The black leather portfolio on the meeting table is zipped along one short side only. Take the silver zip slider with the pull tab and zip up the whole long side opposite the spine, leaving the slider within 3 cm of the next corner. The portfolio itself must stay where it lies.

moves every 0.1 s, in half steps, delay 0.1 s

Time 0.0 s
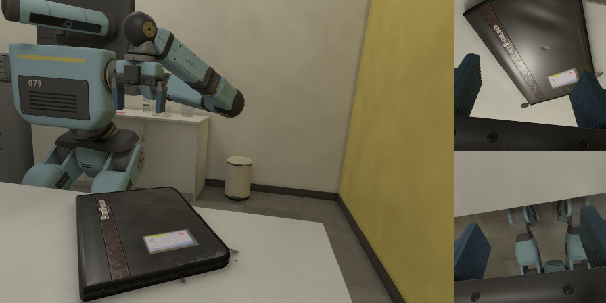C513 R327515427500600500401500515094e241495471 L448522434500600500599500485094e503518505

hold
L502500498
L504504490500502500500
L511508474500506500500
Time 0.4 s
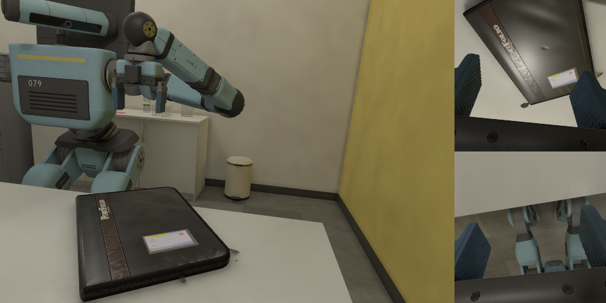C513 R327515427500600500401500515094e241495471 L448522434500600500599500485094e503518505

L522514459500512500500
L530520443500516500500e489504479
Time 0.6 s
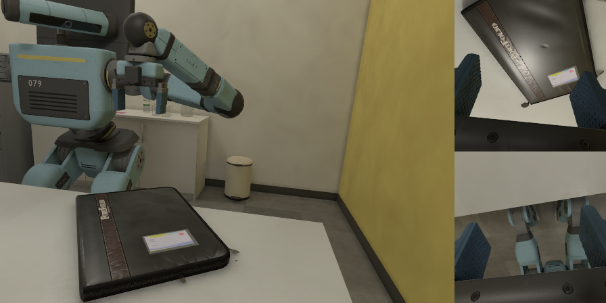C513 R327515427500600500401500515094e241495471 L449523431500600500599500483094e503519504

L539526432498518498500e487500475
L547534424500522496500e483506471
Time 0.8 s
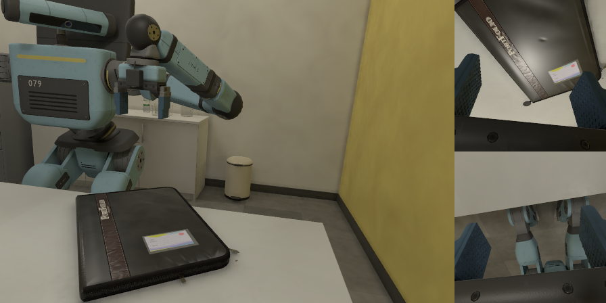C513 R327515427500600500401500515094e241495471 L453525423500600500597500476094e501519501

L556542418500528494500e479508467
L564548415502530490500e477506465
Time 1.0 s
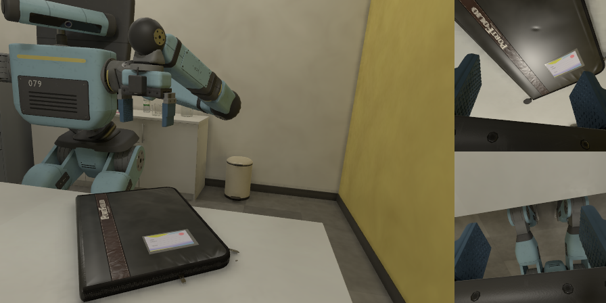C513 R327515427500600500401500515094e241495471 L459529415502600501594499467094e498520497

L570554417505532488500e474506461
L575556423507534486500e472504459
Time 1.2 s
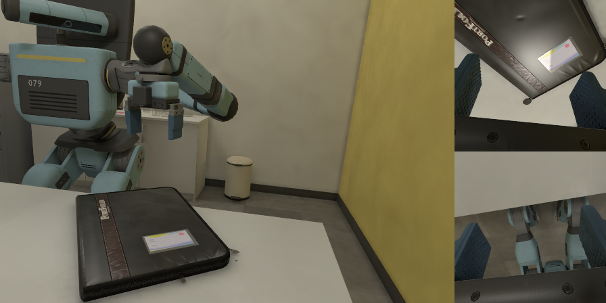C513 R327516427500600500401500515094e241495471 L466535405505600502590496456094e495521492

L581556431509536482500e472502461
L583554440511536480500e472496461
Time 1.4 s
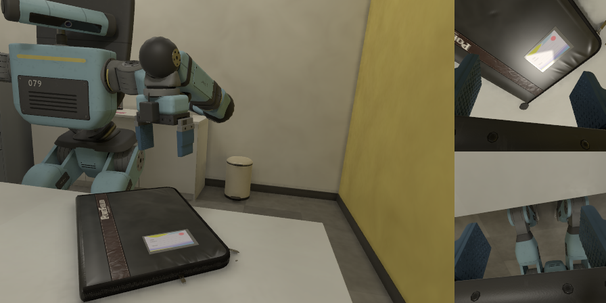C513 R327515426500600500401500515094e241495471 L472540399509600503585494447094e494521490

L582550450515536481500
L580544459517536481500
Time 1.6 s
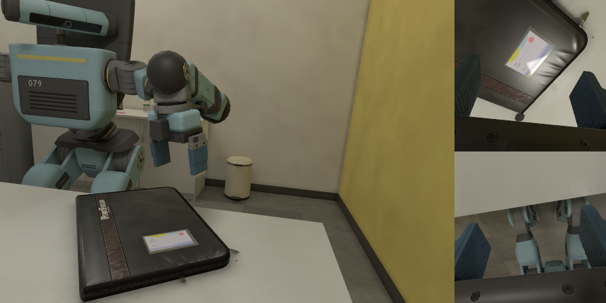C513 R327515427500600500401500515094e241495471 L481546392516598506576492436094e490521486

L575536471519534481500
L571528479519530483500
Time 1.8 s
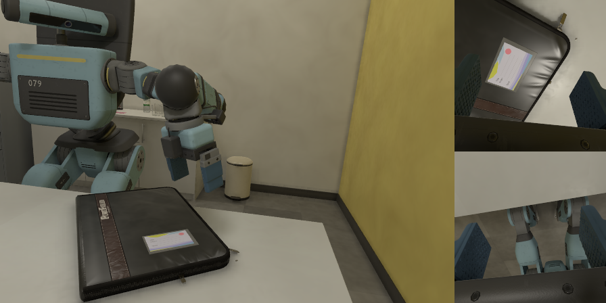C513 R327515426500600500401500515094e241495471 L492552387526596511564492423094e485520480

L563520487519526485500
L550512492517522487500
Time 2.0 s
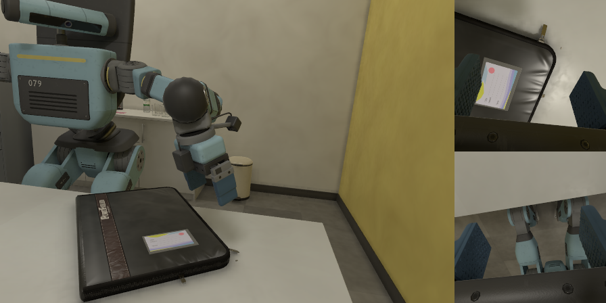C513 R327515426500600500401500515094e241495471 L498554385531594514556494418094e484520478

L540508496514516491500
L526504497510510494500
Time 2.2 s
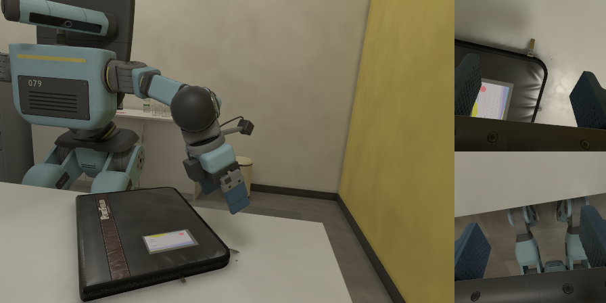C513 R327515426500600500401500515094e241495471 L504555384537591518549497413094e482519476

L514502499504506496500
L506500500
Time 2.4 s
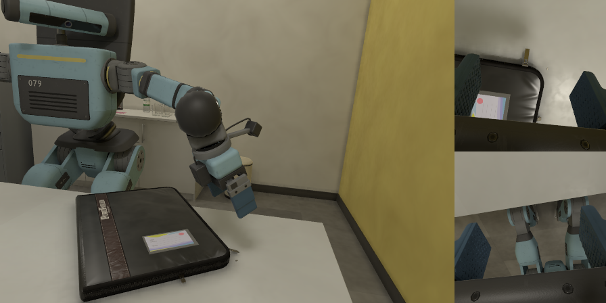C513 R327516426500600500401500515094e241495471 L507556384540590520545500411094e480518474

hold
hold
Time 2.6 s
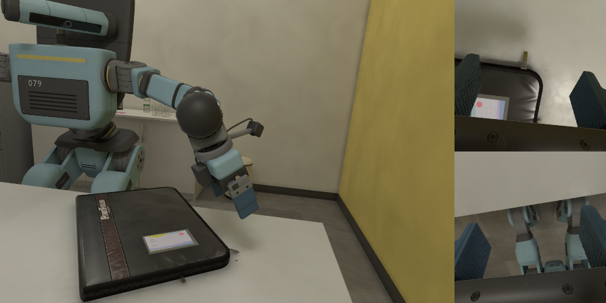C513 R327515427500600500401500515094e241495471 L508556384540589520544500410094e480518474

L500502500500500500460
L506510504498500504460
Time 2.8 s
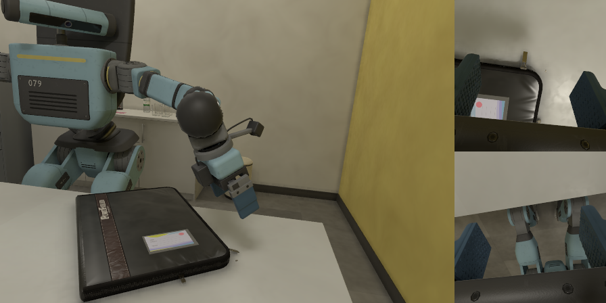C513 R327515427500600500401500515094e241495471 L508556384540589520544500410088e480519474

L512522509496500510460
L514538509491500518460
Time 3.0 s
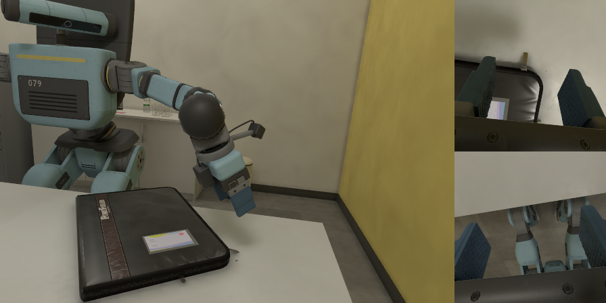C513 R327515427500600500401500515094e241495471 L508557384539590519544500410056e481519475

L512552507489500526471
L510562506485500529500
